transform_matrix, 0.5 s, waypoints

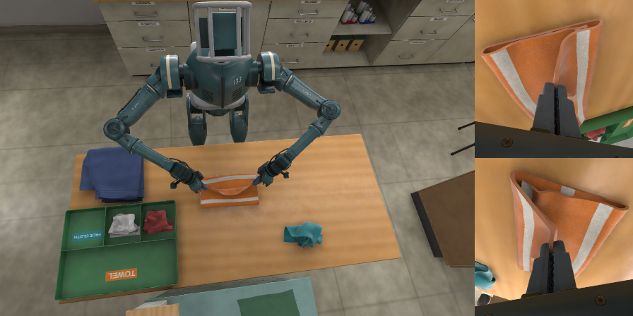R 470 -114 96, 14 47 -87, -88 -35 -33, 3. L 470 139 95, 14 -48 -87, 88 -35 33, 2. Base. Camera 828 -96 1323, -37 12 -92, 12 99 8
right matrix: 0.461 -0.877 0.137 0.470 -0.807 -0.351 0.474 -0.114 -0.368 -0.329 -0.870 0.096; gripper: 0.003
left matrix: 0.461 0.877 0.138 0.470 0.807 -0.349 -0.477 0.139 -0.370 0.331 -0.868 0.095; gripper: 0.002
base: 0.000 0.000 0.000

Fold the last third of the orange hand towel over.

right matrix: 0.653 -0.748 0.117 0.425 -0.675 -0.506 0.536 -0.113 -0.342 -0.429 -0.836 0.060; gripper: 0.000
left matrix: 0.657 0.745 0.115 0.425 0.675 -0.513 -0.530 0.139 -0.336 0.426 -0.840 0.061; gripper: 0.000
